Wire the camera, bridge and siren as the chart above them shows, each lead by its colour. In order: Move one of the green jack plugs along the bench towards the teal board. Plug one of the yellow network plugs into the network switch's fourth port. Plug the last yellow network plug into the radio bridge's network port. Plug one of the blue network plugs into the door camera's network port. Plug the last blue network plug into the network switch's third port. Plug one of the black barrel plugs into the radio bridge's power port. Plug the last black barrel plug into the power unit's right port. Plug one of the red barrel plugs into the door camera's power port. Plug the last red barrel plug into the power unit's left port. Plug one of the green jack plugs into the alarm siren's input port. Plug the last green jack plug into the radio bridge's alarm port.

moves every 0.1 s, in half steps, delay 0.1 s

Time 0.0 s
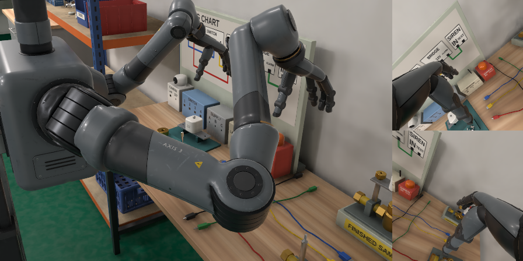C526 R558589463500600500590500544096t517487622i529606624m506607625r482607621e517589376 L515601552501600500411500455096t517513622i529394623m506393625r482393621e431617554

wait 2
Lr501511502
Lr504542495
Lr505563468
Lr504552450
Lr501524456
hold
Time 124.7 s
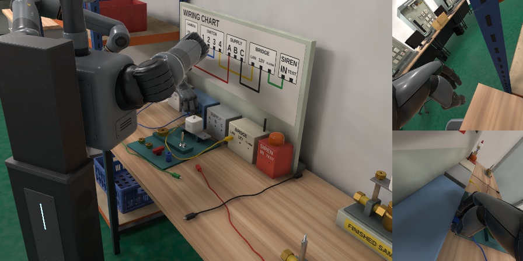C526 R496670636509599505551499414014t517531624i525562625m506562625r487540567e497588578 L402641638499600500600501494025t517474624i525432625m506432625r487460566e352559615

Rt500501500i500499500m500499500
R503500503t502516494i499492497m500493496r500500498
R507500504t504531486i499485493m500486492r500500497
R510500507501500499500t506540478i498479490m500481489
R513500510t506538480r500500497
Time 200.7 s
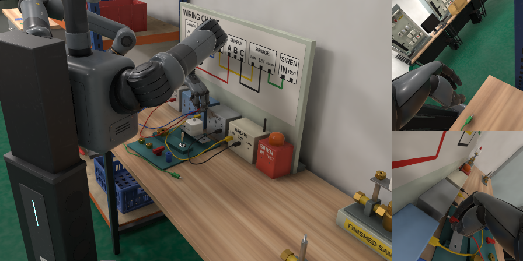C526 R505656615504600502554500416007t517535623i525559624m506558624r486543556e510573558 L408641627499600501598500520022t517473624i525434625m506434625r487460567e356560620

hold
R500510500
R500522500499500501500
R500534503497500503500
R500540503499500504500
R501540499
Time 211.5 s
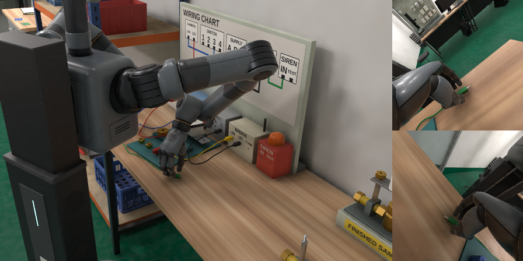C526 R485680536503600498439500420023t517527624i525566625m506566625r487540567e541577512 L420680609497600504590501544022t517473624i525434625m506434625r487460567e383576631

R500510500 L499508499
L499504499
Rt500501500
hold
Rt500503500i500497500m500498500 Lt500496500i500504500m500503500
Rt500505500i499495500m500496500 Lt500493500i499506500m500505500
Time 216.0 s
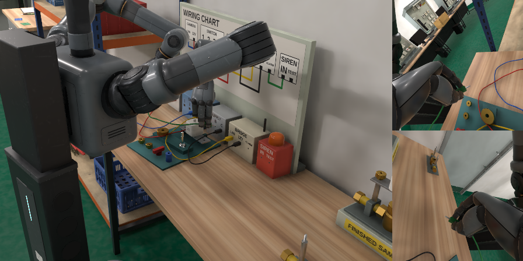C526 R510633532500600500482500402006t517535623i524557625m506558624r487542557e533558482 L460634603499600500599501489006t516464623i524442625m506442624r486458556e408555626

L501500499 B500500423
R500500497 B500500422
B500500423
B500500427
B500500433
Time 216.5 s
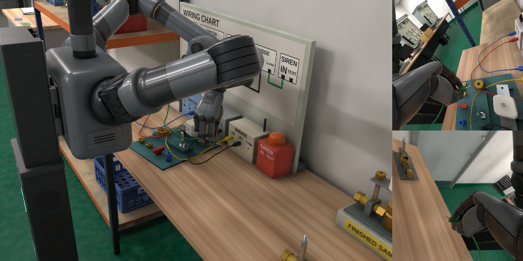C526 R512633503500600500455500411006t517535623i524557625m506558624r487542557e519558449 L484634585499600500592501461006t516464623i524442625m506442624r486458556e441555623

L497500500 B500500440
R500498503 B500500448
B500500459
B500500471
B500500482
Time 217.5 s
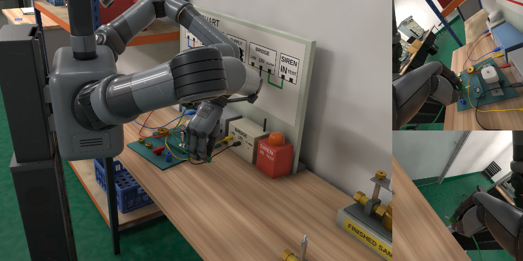C526 R508633483500600500437500423006t517535623i524557625m506558624r487542557e501558425 L498634569500600500582500442006t516464623i524442625m506442624r486457556e468555613

hold
hold
hold
R511502497500502500500 L508504497500502500500
R525504492500504500500 L520510492500506500500
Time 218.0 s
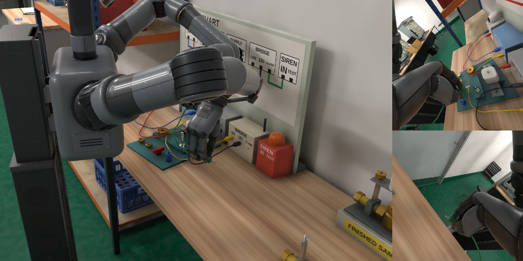C526 R508633482500600500437500423006t518535623i524557625m506558624r486543556e501558426 L498634569500600500581500442006t517464623i524442625m506442624r486457556e468555613

R547506482500508500500 L535522485500510500500
R567508473500514500500 L550530479500514500500
R582508466500516500500 L561534476500520500500
R593508463500516500500 L567536473501522499500
R593514469500516500500 L571540472501520496500
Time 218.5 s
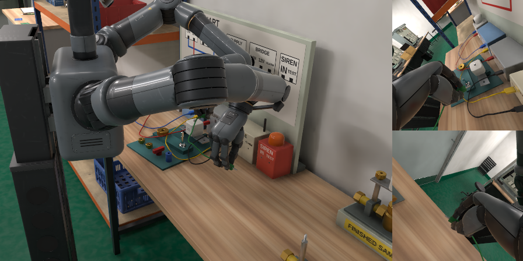C526 R525635476499600500428500430006t518535623i524557625m506558624r486543556e502561424 L511641564499600501573501432006t517464623i524442625m506442624r486457556e476559606

R589522479499516499500e523512526 L572544471503520494500
R582532492500514497500e530514535 L569550473506518492500
R574538503500510497500 L567556476507516487500
R557536509499506499500 L557556480507512487500
R542530511500504497500t503524490i499484493 L545554483506510489500
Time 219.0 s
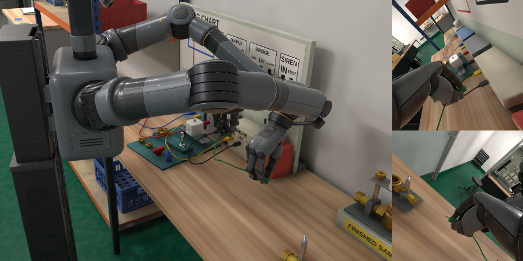C526 R547643472499600500420499440006t518535623i524557625m506558624r486543556e508566431 L530655556506600505561501421006t517464623i524442625m506442624r486457556e488568590

R527520510500504497500 L531546492503506492500
R513512507 L518538499503502494500
L508528500
R500502500 L504518501
L503508500
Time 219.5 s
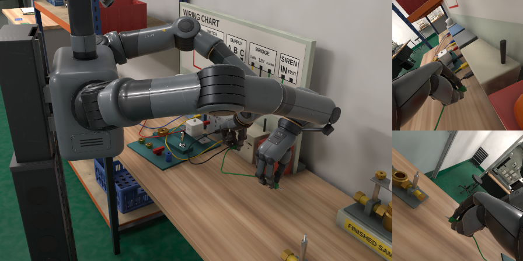C526 R553647473500600500419500442006t517535623i524557625m506558624r486543556e512570436 L536665554510599508558500419006t517464623i524442625m506442624r486457556e492576582

hold
L500500500499502499500
hold
hold
L501504501499498501500
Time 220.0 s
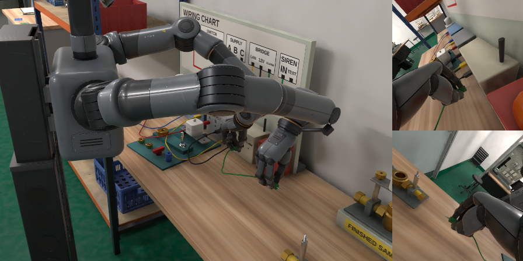C526 R552647473500600500419500442006t517535623i524557625m506558624r486543556e512570436 L537666554511599507558499418006t517464623i524442625m506442624r486457556e492577583

L507510504499498504500
L514516509497498506500
L517516511497498506500
L516510510497498503500
L511504506
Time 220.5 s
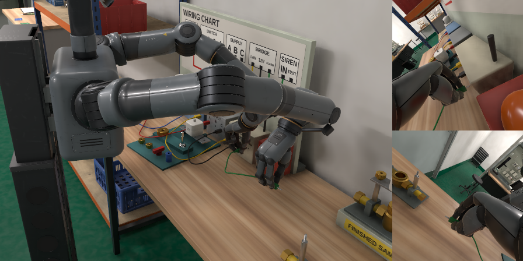C526 R553647473500600500419500442006t517535623i524557625m506558624r486543556e512570436 L540669556507600505559500419006t517464623i524442625m506442624r486457556e493581582

hold
L501498501
hold
hold
Rt503524490m500490496 L499500499503500494500
L499500499507500490500
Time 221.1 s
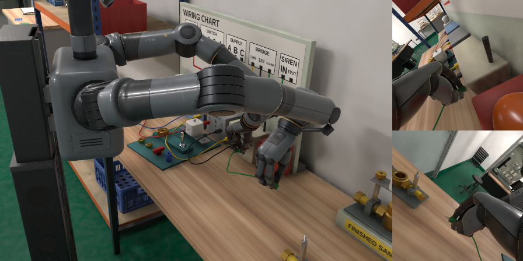C526 R553647473500600500419500442006t517535623i524557625m506558624r486543556e512570436 L541669557507600505559500420006t517464623i524442625m506442624r486457556e493581582

L501500501
L504500504
L507500507
L510500507
hold
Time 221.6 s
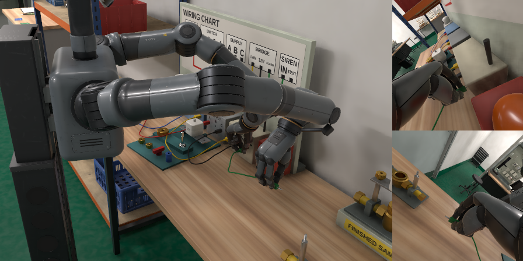C526 R552647473500600500419500442006t517535623i524557625m506558625r486543556e512570436 L542669557511599508559499420006t517464623i524442625m506442624r486457556e493581581

hold
hold
L510502507501502499500t505471487i499518492m500514493
L516500513501504499500t507462480i498523489m500518490
L520500514501504499500t507461479i498524488m500519489
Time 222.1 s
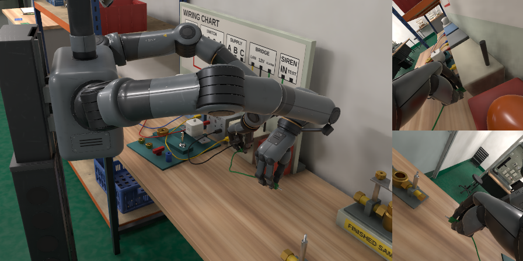C526 R552647473500600500419500442006t517535623i524557625m506558625r486543556e512570436 L543670558511599508559500419005t516464623i524442625m506442624r486457556e493581581

R501500501 L521500516
L520500514501502496500
hold
hold
L504498504500500500500
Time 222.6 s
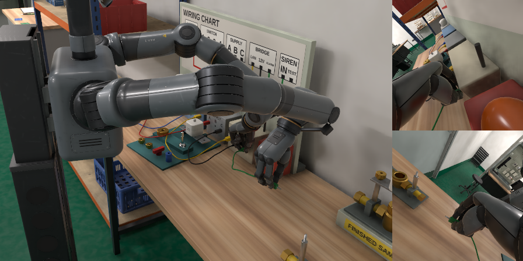C526 R552647473500600500419500442006t517535623i524557625m506558625r486543556e512570436 L544670559512599508557500418005t515464623i524443625m506442624r486457556e493582581

L497498500t510461479
L496498499
L496496499t506469485i499518492m500515492
Lt501489497i499506498m500505498
L500498500t499500500i500499500m500499500
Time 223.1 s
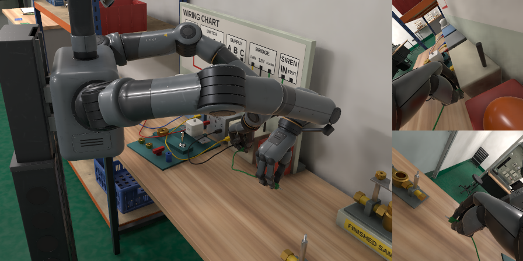C526 R553647473500600500419500442006t517535623i524557625m506558625r486543556e512570436 L544669559512599508557500418005t516464623i524443625m506442624r486457556e493581581

L500498500t499501500i500499500m500498500
L497496500t500501500i500498500m500498500
L497488500t500502499m500498499
L499478499t500505499i501494500m500495500r500501502
L492456497t501506499m500495500r500501505e494468503
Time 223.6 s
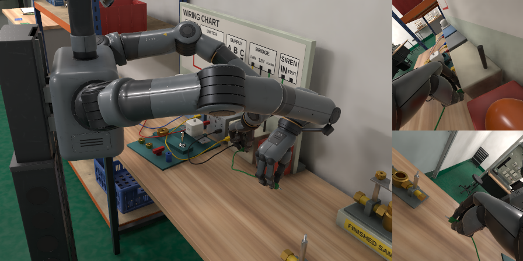C526 R553647473500600500419500442006t517535623i524557625m506558625r486543556e512570436 L544668559512599508557500418012t516468623i525440625m506439624r486457556e493580582

L482438496500498503500t501504500r500501505e487450507
L463432497499494504500r500501505e483450523
L445436498497490506500r500501505
R499500507500496500500 L422446504494486508500r500501504
R496500516500490500500 L405456510493482510500r500501503
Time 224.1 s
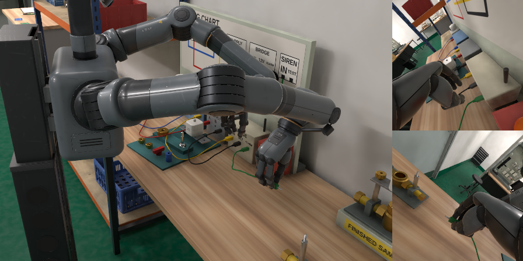C526 R552647473500600500419500441006t517535623i524557625m506558625r486543556e512569436 L534652559509599507561500421021t516473623i525435625m506434624r487459564e489569586

R493496527500482500500 L398462514493482510500
R489494537500476500500 L395466514493480510500
R484494547500470500500 L395474517493478507500r500500501
R481496555500466500500 L398484522494478506500e449480559
R483496557500466500500 L399492532497478506500e443482559
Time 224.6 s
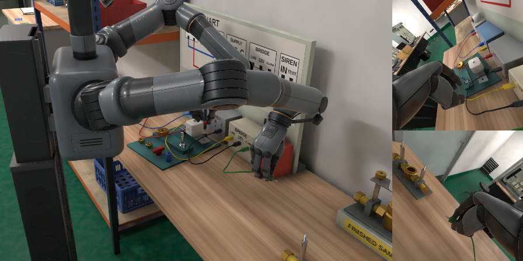C526 R550646483500600500433500425006t517535623i524557625m506558625r486543556e514568441 L506643563502600501575499433021t516473623i525435625m506434624r487460567e478560604

R484496555500464500500 L398496539499478504500
R486494554501464499500 L398494536500476503500
R484494555501464499500e503484540 L395494534500476503500
R483492554500464500500 L397500532501476501500
R483492554500464500500 L399504532501476501500
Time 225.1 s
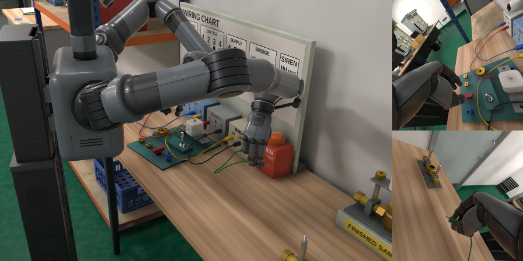C526 R546645498500600500462500407006t517535623i524557625m506558625r486543556e516566451 L478641572501600500587500450021t516473623i525435625m506434624r487460567e460557621

R481496555500464500500 L404504531500478503500
R480496557500466500500 L411502529500480503500e411516541
R481496555500466500500 L432502522500484503500e425512529
R486496554501464501500 L455500514501490501500
R491500554500464500500 L477500508501494501500
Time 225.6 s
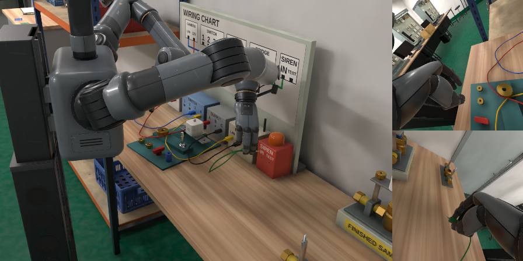C526 R540643514499600500495500400006t517535623i524557625m506558625r486543556e516563462 L456642580500600500594500466021t516473623i525435625m506434624r487460567e437560633

R496504555501464499500 L494500503
R503514557501464499500
R510526558501466499500
R517542559501466499500
R520552559501468499500
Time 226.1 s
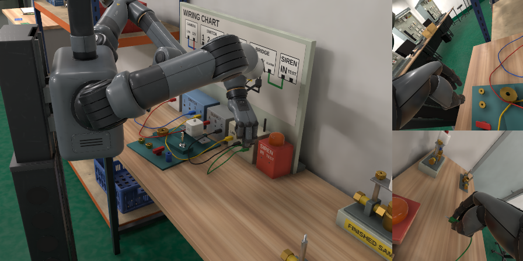C526 R541648530500600500529500404006t517535623i524557625m506558625r486543556e516565474 L454642581500600501595501468021t516473623i525435625m506434624r487460567e434561634

R518556550501476499500
R518556535501482499500t504523491i499484493m500489495
R513552518501490499500
R504544507501496499500
R503530500
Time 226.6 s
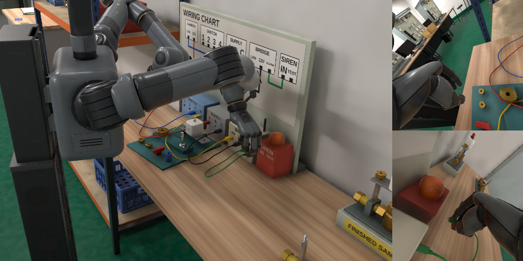C526 R545662540500600500545500411006t517535623i524557624m506558624r486543556e516574485 L454642581500600501595501468021t516473623i525435625m506434624r487460567e434561634

R504518499
R501508499
hold
hold
hold
R504504501
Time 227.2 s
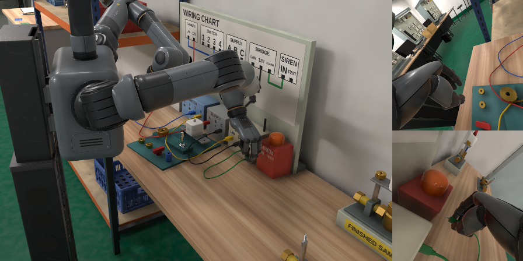C526 R546666540501600501545500411006t517535623i524557624m506558624r486543556e517577486 L454642581500600501595501468021t516473623i525435625m506434624r487460567e434561634

R510510504501498499500
R513514507
R516514510
R514510509
R508504506
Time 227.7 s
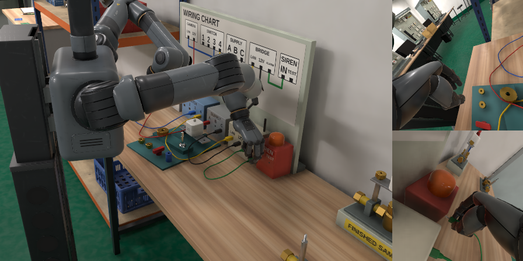C526 R549669541501600501546500411006t517535623i524557624m506558624r486543556e517579487 L454642581500600501595501468021t516473623i525435625m506434624r487460567e434561634

R504500501
hold
hold
R503498500
R504498501
R506498503
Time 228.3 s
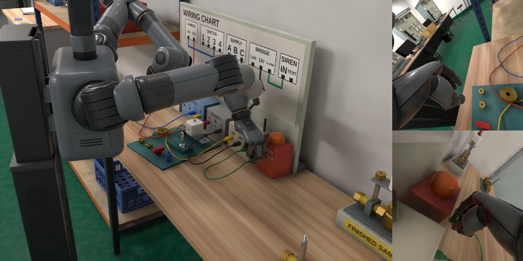C526 R550669542501600501546500411006t517535623i524557624m506558624r486543556e517580488 L454642581500600501595501468021t516473623i525435625m506434624r487460567e434561634

R507500504
R507500504
R508500506
hold
L500500500
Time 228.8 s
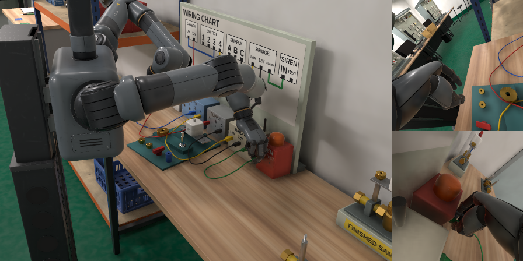C526 R552669543501600501546500411006t517535623i524557624m506558624r486543556e516581489 L454642580500600501595501468021t516473623i525435625m506434624r487460567e434561634

hold
hold
R507498504504500493500t505528488i499482492m500487493
R511498509507500487500t507537481i498477489m500482490
R516500510509500486500t507538480i498476488
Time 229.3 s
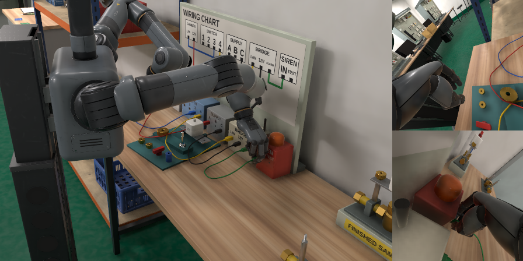C526 R552669543503600502546500411006t517535623i524557624m506558624r486543556e516581489 L454642580500600501595501468021t516473623i525435625m506434624r487460567e434561634

R518500510507498487500t508539479i498475488m500481490
R517498509506498492500
hold
hold
R504498501
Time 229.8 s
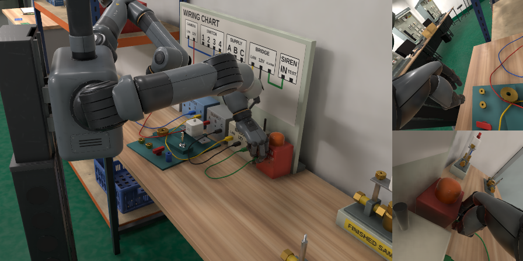C526 R554669544510599506547501412005t516535623i524556625m506557624r486543556e516580489 L454641580500600501595501468021t516473623i525435625m506434624r487460567e434561634

R499498499500500500500
R497500497
R497500497t506531486i498481491m500486493
R499498499t501511497i499493498m500495498
R500498500t499500500i500501500m500501500
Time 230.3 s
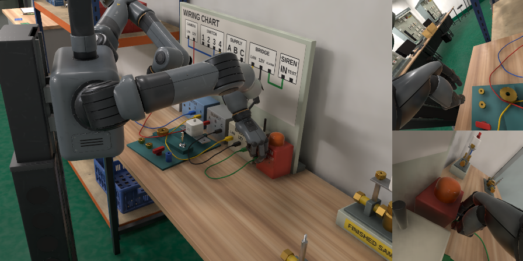C526 R553669544510599506547501412006t517535623i524556625m506557624r486543556e517579488 L454642581500600501595501468021t516473623i525435625m506434624r487460567e434561634

R500498500t499499500i500501500m500501500
R499496499t500499500i500502500m500502500
R500486497t500498499i500502499m500502499
R499476496t500496499i501506499m500506499r500499502
R493458493t500495499i501507499m500506500r500499505
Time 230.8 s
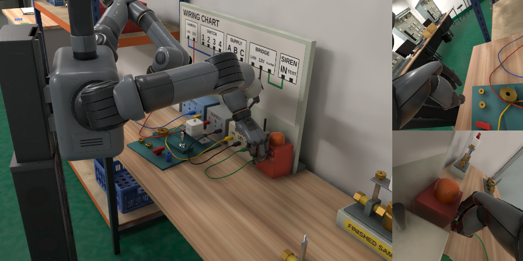C526 R553668543510599506547501412011t516531624i525559625m506560624r486543556e516578487 L454642581500600501595501468021t516473623i525435625m506434624r487460567e434561634

R486442489t500497500i501505500r500499505
R476432476497504503500r500499505e494448472
R465432462496506507500r500499505e493446465
R459436448493508510500r500499504
R458442438493510513500r500499503
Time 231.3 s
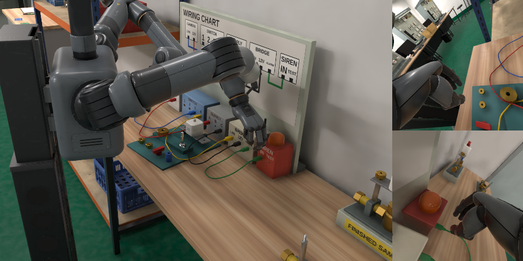C526 R548652538509600505545501411021t516528623i525565624m506565624r487541563e515566480 L454642581500600501595501468021t516473623i525435625m506434624r487460567e434561634

R454452431494514511500
R451464425496516510500
R452474418496520507500
R455482409496524504500
R456486408497526503500
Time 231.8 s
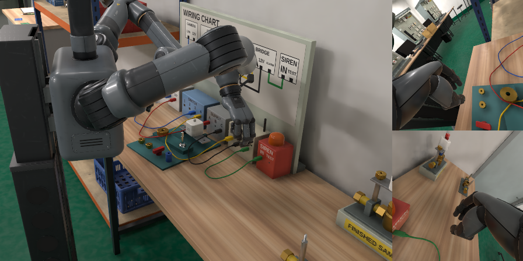C526 R535640519501600501533500406021t516528623i525565624m506565624r487540566e513557463 L454642581500600501595501468021t516473623i525435625m506434624r487460567e434561634

R459486411499526501500
R459486416499526501500
R461488424499524501500
R472490441499518501500e476492448
R483492460499512501500
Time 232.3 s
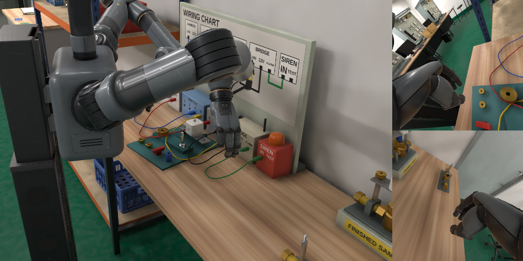C526 R524636496500600500510500401021t516528623i525565624m506565624r487540566e508554442 L454642580500600501595501468021t516473623i525435625m506434624r487460567e434562634

R492496480
R497500494499502501500
hold
hold
hold
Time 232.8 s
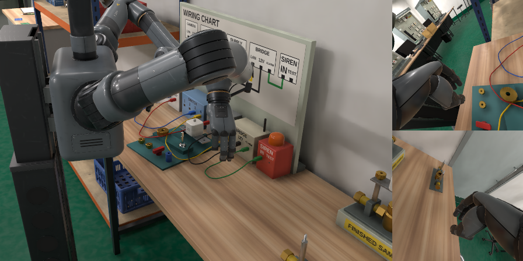C526 R521635490500600500505500400021t516528623i525565624m506565624r487540566e505554437 L454642581500600501595501468021t516473623i525435625m506434624r487460567e434562634

hold
hold
hold
hold
hold
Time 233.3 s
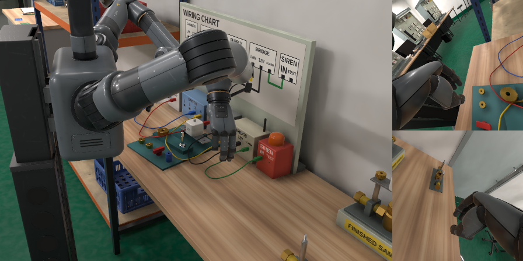C526 R521635490500600500505500400021t516528623i525565624m506565624r487540566e505554437 L454642580500600501595501468021t516473623i525435625m506434624r487460567e434562634

hold
hold
hold
hold
hold
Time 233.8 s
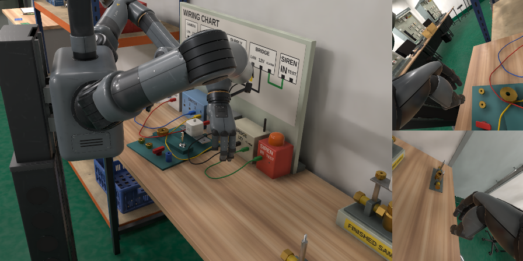C526 R521635490500600500505500400021t516528623i525565624m506565624r487540566e505554437 L454642580500600501595501468021t516473623i525435625m506434624r487460567e434562634

done
